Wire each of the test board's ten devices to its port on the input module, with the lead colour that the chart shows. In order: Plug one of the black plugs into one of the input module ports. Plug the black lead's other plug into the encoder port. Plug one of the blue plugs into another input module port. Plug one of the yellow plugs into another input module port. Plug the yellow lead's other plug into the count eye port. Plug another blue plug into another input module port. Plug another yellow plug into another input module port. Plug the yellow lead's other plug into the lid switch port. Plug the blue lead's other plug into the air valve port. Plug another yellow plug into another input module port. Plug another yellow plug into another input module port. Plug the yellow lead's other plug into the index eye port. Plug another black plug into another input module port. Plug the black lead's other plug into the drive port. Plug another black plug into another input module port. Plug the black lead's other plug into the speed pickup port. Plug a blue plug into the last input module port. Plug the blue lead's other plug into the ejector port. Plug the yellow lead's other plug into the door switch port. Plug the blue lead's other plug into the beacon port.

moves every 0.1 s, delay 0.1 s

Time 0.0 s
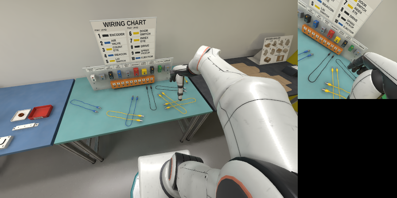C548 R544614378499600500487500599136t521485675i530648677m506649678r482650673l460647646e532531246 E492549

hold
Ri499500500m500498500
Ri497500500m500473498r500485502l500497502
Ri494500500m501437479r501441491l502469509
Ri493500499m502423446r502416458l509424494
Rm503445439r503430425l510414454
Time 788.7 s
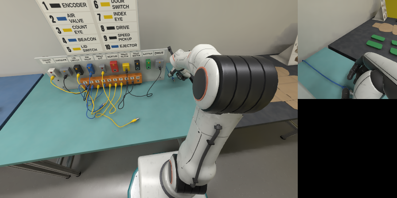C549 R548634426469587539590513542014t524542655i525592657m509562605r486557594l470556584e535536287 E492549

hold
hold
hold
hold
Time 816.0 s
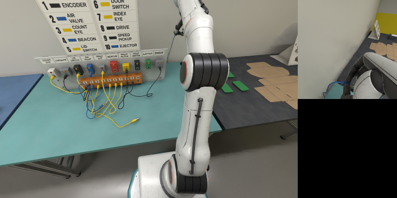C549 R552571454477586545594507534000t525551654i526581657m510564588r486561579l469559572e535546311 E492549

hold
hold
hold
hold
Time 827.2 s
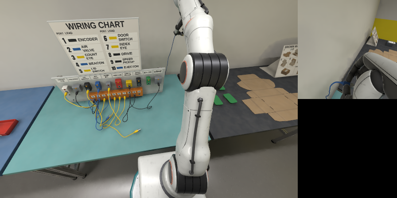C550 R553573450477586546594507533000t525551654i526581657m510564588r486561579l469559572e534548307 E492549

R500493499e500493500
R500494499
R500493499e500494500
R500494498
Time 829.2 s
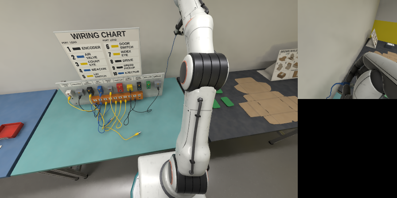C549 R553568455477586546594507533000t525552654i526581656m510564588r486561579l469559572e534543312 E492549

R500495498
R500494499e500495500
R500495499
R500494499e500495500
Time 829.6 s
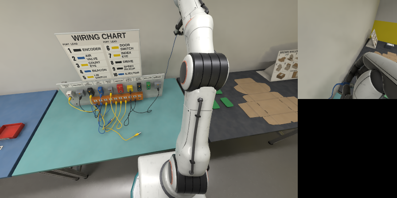C549 R553568455477586546594507533000t525552654i526581656m510564588r486561579l469559572e534544312 E492549

R501494498
R501494498e500494500
R500495498
R500494499e500495500
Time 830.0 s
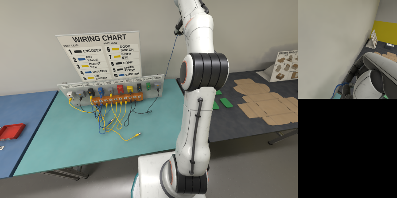C549 R554570456477586545594507534000t525551654i526581657m510564588r486561579l469559572e537545312 E492549

R500495499
R500495499e500496500
R500495498
R500494498e500495500
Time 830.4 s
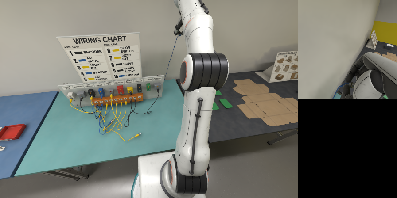C549 R552567453477586545594507534000t525551654i526581657m510564588r486561579l469559572e534542309 E492549

R501495498
R501495499t499505498i501494497e500496500
R500495499
R500495499e500496500
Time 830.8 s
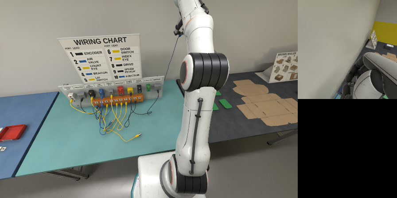C549 R552569456477586545594507534000t525551654i526581657m510564588r486561579l469559572e535544313 E492549

R500496498
R501495498
R501495498t501505498e500497501
R500496499t501503499i500497500m500500501
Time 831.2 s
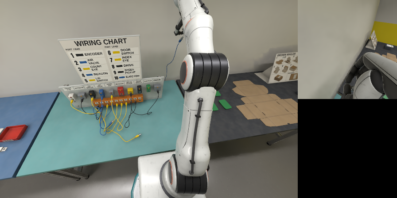C549 R552569456477586546594507534000t524556653i527576654m510564588r486561579l469559572e535544313 E492549

R500499499t500499502i499501503m499498517r500496515l501496513
Rt500502502i500499503
Ri500498502l501498510
Rt500499500i500499500
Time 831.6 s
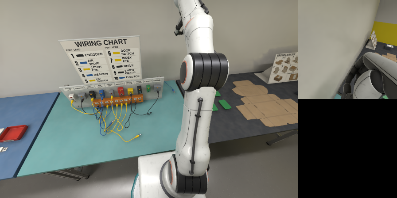C549 R553569454477586545594507534000t525556655i526576657m509561604r486557593l469555584e536545311 E492549

Rt500503498i500496497m500501500r500501499l501501499
Rt501506497i501493496m500500496r500500496l501500496
Rt501509496i502491495m500500495r500500496l501501496
Rt501509496i502491495m500500495r500500496l501501496
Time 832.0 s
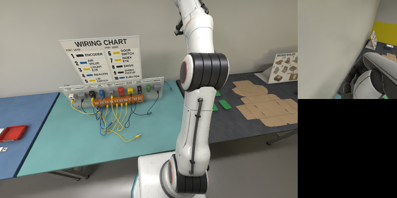C549 R553569454477586545594507534000t525558654i527574656m509562602r486557591l470556582e536545311 E492549

Rt501510496i502490495m500500495r500500496l501501496
Rt502511495m500500496r500500496
Rt501510495m500500496r500501496l500500497
Ri502490494m500500496r500501496l500500497
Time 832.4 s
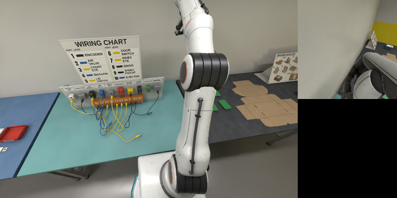C549 R553569454477586545594507534000t525558654i527574656m509562597r486557587l471557578e536545311 E492549

Rm500500496r500501496l500501497
Rm500500496r500501496l500501497
Rm500501497
Rm500502498r499502498l500501498
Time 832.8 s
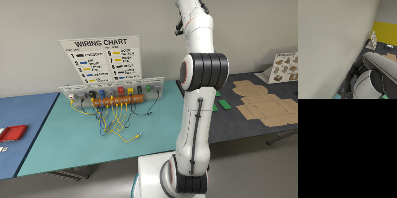C549 R553569454477586545594507534000t524558654i528573656m509562591r486558582l470558574e536545311 E492549

Rm500502498l500501499
Rr499502499l500501499
Rr500502499
hold
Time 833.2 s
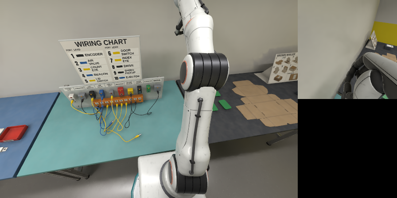C549 R553569454477586545594507534000t524558654i528573656m509564589r486560580l469559572e536545311 E492549

hold
hold
hold
hold
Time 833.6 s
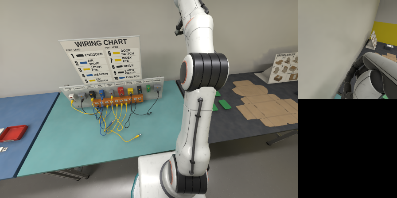C549 R553569454477586545594507534000t524558654i528573656m509564589r486561580l469559572e536545311 E492549

hold
hold
hold
B499500500
B494501500
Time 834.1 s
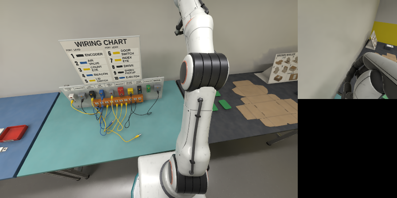C549 R553569454477586545594507534000t524558654i528573656m509564589r486561580l469559572e536545311 E492549

B485502500
B476504500
B467505500
B459507500
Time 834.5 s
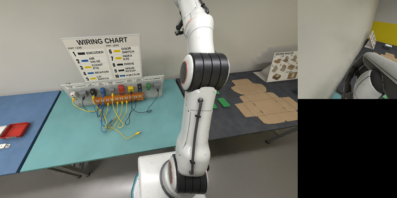C549 R554568452477586545594507534000t524558654i528573656m509564589r486561580l469559572e537543308 E492549

B452508501
B446509501
R500499498 B441509501
B436510500
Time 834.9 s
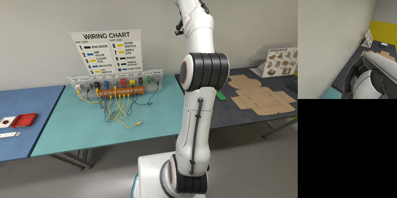C548 R547565456476586545593507535000t524558654i528573656m509564589r486561580l469559572e531540312 E492549

B434510500
B434511501
B432511501
B434510500
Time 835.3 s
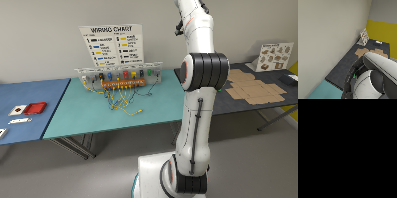C549 R552569449477586545594507534000t524558654i528573656m509564589r486561580l469559572e535544306 E492549

B436510500
B440510501
B445509501
B451508500
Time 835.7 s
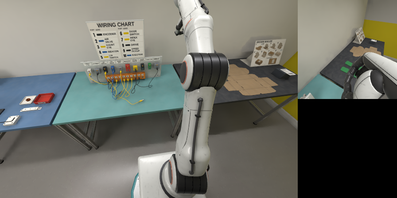C549 R551570451477586546594507534000t524558654i528573656m509564589r486561580l469559572e533545311 E492549

B459506500
B466505500
B474504500
B483503500
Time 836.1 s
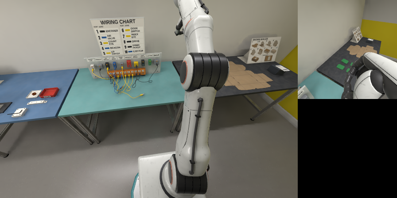C549 R555565450477586546594507534000t524558654i528573656m509564589r486561580l469559572e536541307 E492549

B492501501
hold
hold
hold
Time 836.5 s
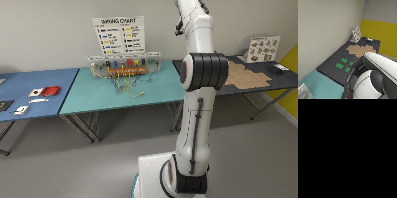C549 R551566459477586546594507533000t524558654i528573656m509564589r486561580l469559572e533541315 E492549

hold
hold
R500500498
R500503499e500504501
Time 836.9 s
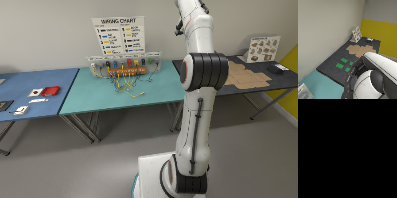C549 R551566458477586546594507533000t524558654i528573656m509564589r486561580l469559572e533541314 E492549

R500507499e500509501
R500510499e500513501
R500513498e500515500
R501516498e500518500
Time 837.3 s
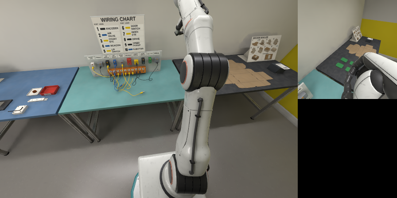C549 R552568456477586545594507534000t524558654i528573656m509564589r486561580l469559572e535543312 E492549

R501519499e500520500
R500522499e500520500
R500525499e500519498
R500522498e500519499
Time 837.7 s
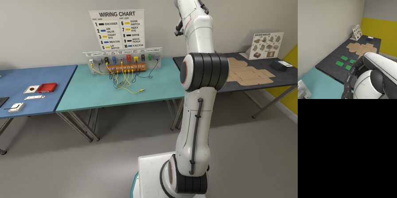C549 R554574455477586545594507534000t524558654i528573656m509564589r486561580l469559572e537547311 E492549

R500519498e500520500
R500519499e500520501
R500518499e500520501
R500518499e500520501
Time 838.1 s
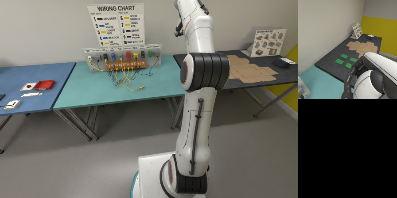C548 R552571456476586545593507535000t524558654i528573656m509564589r486561580l469559572e536544311 E492549

R500517498e500520501
R501519499e500520501
R501518499e500520501
R500520499e500520500
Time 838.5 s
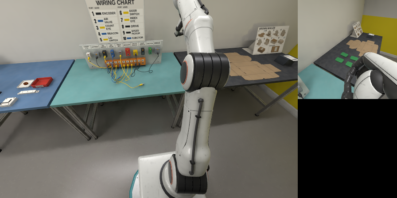C549 R556573456477586545594507534000t524558654i528573656m509564589r486561580l469559572e539544312 E492549

R500519498e500520500
R500518498e500521501
R500519499e500521501
R500520499e500520501
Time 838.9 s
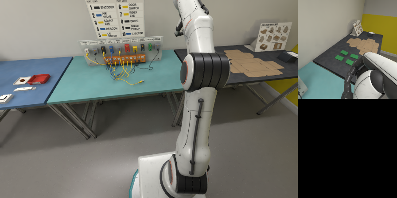C549 R554573456477586546594507533000t524558654i528573656m509564589r486561580l469559572e535546312 E492549

R500519499e500520501
R500518499e500521501
R501518499e500521501
R501520499e500520500
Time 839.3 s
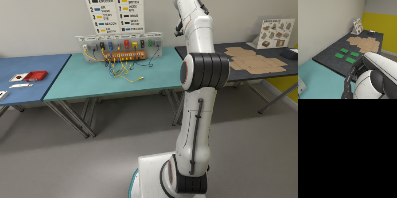C549 R556574454477586546594507534000t524558654i528573656m509564589r486561580l469559572e538547310 E492549

R500520498e500520500
R500519498e500521500
R500519499e500521501
R500519499e500521501
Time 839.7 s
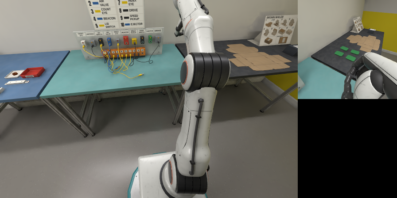C549 R554571456477586546594507533000t524558654i528573656m509564589r486561580l469559572e535543312 E492549

R500520499e500521501
R500520499e500521500
R500519499e500521501
R500518499e500521501
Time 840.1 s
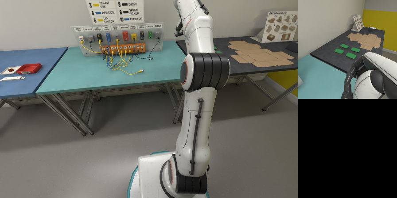C549 R554572455477586546594507534000t524558654i528573656m509564589r486561580l469559572e536545311 E492549

R500518499e500521501
R501520499e500521500
R501521499e500520500
R500519499e500520500
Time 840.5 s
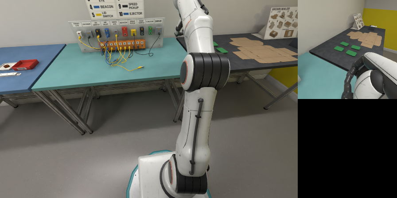C548 R554572458477586546594507533000t524558654i528573656m509564589r486561580l469559572e535545314 E492549

R500518499e500520500
R500517499e500520501
R500518499e500520500
R500519498e500520500
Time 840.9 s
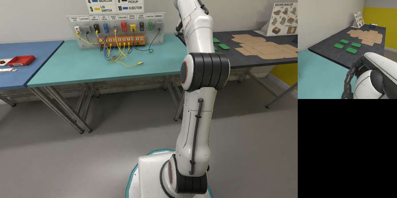C549 R554573454477586546594507533000t524558654i528573656m509564589r486561580l469559572e536546310 E492549

R500518499e500521501
R500515499e500521502
R500512499e500520503
R500508499
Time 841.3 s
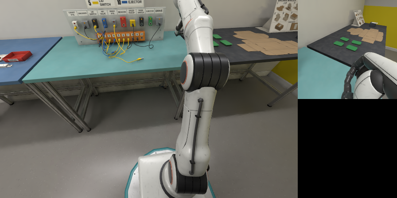C549 R553572456477586546594507534000t524558654i528573656m509564589r486561580l469559572e535547312 E492549

R501504499e500507501
hold
R500501499
hold
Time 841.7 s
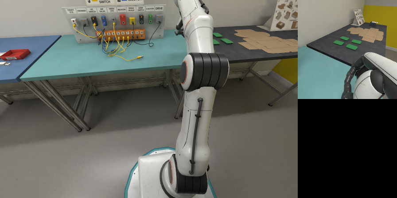C549 R553569454477586545594507535000t524558654i528573656m509564589r486561580l469559572e537544311 E492549

hold
hold
R500501489499500500500t501508496i500492495m500500501r500500501l500500501
R500503477498500500500t500498499i499502498m500498507r500498506l501498505
R500502466497499501500t500487502i498514500m500501510r500496512l501497510
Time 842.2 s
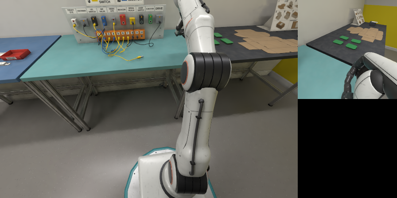C548 R552569454477587545594508533000t524558653i527574656m509563591r486560582l469559574e533541311 E492549

R500504460496499501500t500483501i498516500m500499513r500498507l501498506
R501506456497499501500t500486502i498514501m500499509l500499503
R502508454497499501500t500493500i498507501m500498506r500500503l500500502
R502507455498499501500t500498500r500500503
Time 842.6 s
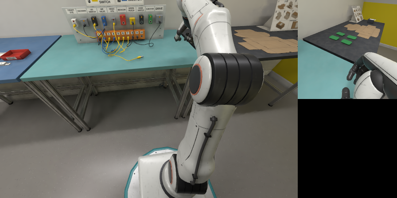C548 R552572436475588541593510534014t524542655i525591656m509562604r486558590l469556581e533533292 E492549

R500505455498499501500r500500503l500500502
R499504455499499501500r500499502l500500502
R498505455499499501500r500499502
R499510457499499501500l501499502
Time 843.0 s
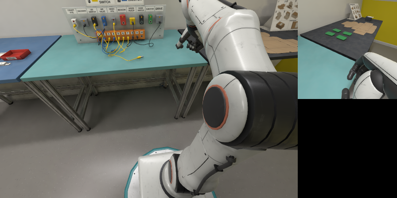C548 R551575416473587541593512536015t524541655i524592657m509562605r486557593l469556584e532530272 E492549

R500516460499499502500
R499525465498498503500
R497532472497498502500
R497539484496499502500
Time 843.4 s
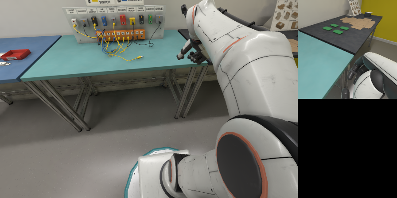C548 R553585397469586540591515538015t524541655i524592657m509562605r486557594l470555585e534531252 E492549

R497543492495499503500
R496545496495499504500
R495545497496499503500
R496544498496499503500
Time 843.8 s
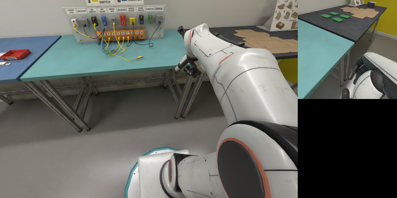C548 R548605398465587534590522538015t524541655i524592657m509562605r486557594l470555585e530531258 E492549

R496545499496499504500
R497545499496499504500
R497543499496500504500
R497542498497500504500
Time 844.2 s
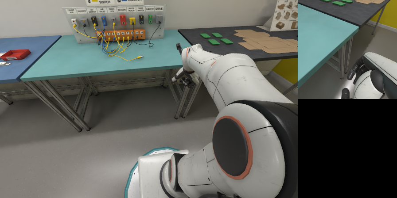C548 R546625398458587527588530538015t524541655i524592657m509562605r486557594l470555585e531530265 E492549

R497543498497500504500
R496544499497501504500
R495544501497502504500
R494543500498502504500
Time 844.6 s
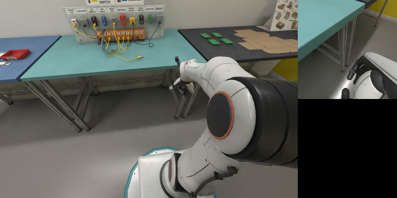C548 R543644397453585523586538535015t524541655i524592657m509562605r486557594l470555585e532531276 E492549

R495543499498501504500
R495544498498502504500
R496543498498503504500
R497533499500503504500
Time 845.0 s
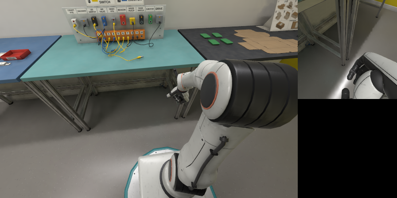C548 R540664397448583521584544532015t524541655i524592657m509562605r486557594l470555585e534532288 E492549

R498522500502503503500
R499510500
R500502500
hold
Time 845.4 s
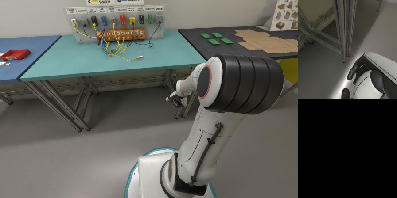C548 R540670397446581524583546530015t524541655i524592657m509562605r486557594l470555585e535533292 E492549

R500499500501500500500
hold
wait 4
R500500500
hold
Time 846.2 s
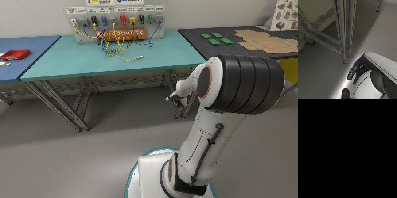C548 R540670397446581525583546531015t524541655i524592657m509562605r486557594l470555585e535533292 E492549

hold
hold
R500501500
R500505500e500505500
R500510499e500512499
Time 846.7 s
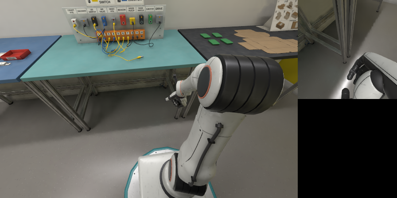C548 R540671397446581525583546531015t524541655i524592657m509562605r486557594l470555585e535534293 E492549

R500516499e500517499
R500520500e500520501
R500525500e500522504
R500524500e500522503
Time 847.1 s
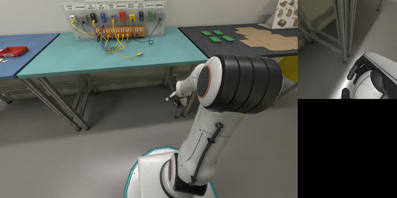C549 R541676389446581525584546530015t524541655i524592657m509562605r486557594l470555585e536540285 E492549

R500521499e500521501
R500519499e500520500
R500520500e500520500
R500520500e500521500
